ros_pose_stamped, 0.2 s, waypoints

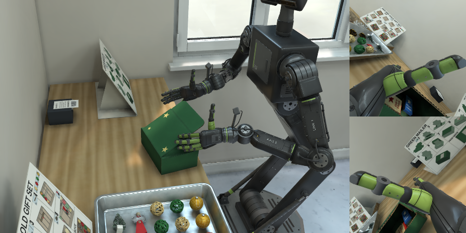R 421 -79 966, 57 80 -17, 79 -59 -14, 96, tips 122 2 32, 26 141 99, 6 140 114, -16 137 105, -26 64 112. L 436 129 946, 65 -75 -13, -75 -66 -4, 96, tips 122 -1 32, 11 -105 123, 6 -141 114, -17 -140 103, -33 -121 88. Base. Camera 802 1416 1791, -20 -84 -51, -98 22 2
right_pose: {position: {x: 0.4215, y: -0.0787, z: 0.9657}, orientation: {x: -0.703, y: -0.302, z: -0.549, w: 0.336}}
right_gripper: {position: 0.0960}
right_thumb: {thumb_x: 0.1222, thumb_y: 0.0016, thumb_z: 0.0320}
right_index: {index_x: 0.0263, index_y: 0.1415, index_z: 0.0990}
right_middle: {middle_x: 0.0063, middle_y: 0.1402, middle_z: 0.1144}
right_ring: {ring_x: -0.0160, ring_y: 0.1372, ring_z: 0.1047}
right_little: {little_x: -0.0261, little_y: 0.0643, little_z: 0.1123}
left_pose: {position: {x: 0.4363, y: 0.1288, z: 0.9459}, orientation: {x: 0.678, y: -0.322, z: 0.606, w: 0.262}}
left_gripper: {position: 0.0960}
left_thumb: {thumb_x: 0.1220, thumb_y: -0.0008, thumb_z: 0.0318}
left_index: {index_x: 0.0109, index_y: -0.1045, index_z: 0.1234}
left_middle: {middle_x: 0.0059, middle_y: -0.1406, middle_z: 0.1138}
left_ring: {ring_x: -0.0166, ring_y: -0.1399, ring_z: 0.1028}
left_little: {little_x: -0.0326, little_y: -0.1214, little_z: 0.0878}
base: {forward: 0.0000, left: 0.0000, turn_left: 0.000}

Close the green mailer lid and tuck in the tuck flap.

right_pose: {position: {x: 0.4215, y: -0.0787, z: 0.9658}, orientation: {x: -0.703, y: -0.302, z: -0.549, w: 0.336}}
right_thumb: {thumb_x: 0.1212, thumb_y: -0.0014, thumb_z: 0.0380}
right_index: {index_x: 0.0233, index_y: 0.1335, index_z: 0.1070}
right_middle: {middle_x: 0.0053, middle_y: 0.1312, middle_z: 0.1194}
right_ring: {ring_x: -0.0150, ring_y: 0.1292, ring_z: 0.1107}
right_little: {little_x: -0.0251, little_y: 0.0695, little_z: 0.1123}
left_pose: {position: {x: 0.4364, y: 0.1284, z: 0.9458}, orientation: {x: 0.678, y: -0.322, z: 0.606, w: 0.262}}
left_gripper: {position: 0.0956}
left_thumb: {thumb_x: 0.1220, thumb_y: -0.0002, thumb_z: 0.0315}
left_index: {index_x: 0.0105, index_y: -0.1037, index_z: 0.1238}
left_middle: {middle_x: 0.0060, middle_y: -0.1406, middle_z: 0.1138}
left_ring: {ring_x: -0.0172, ring_y: -0.1404, ring_z: 0.1025}
left_little: {little_x: -0.0330, little_y: -0.1221, little_z: 0.0870}
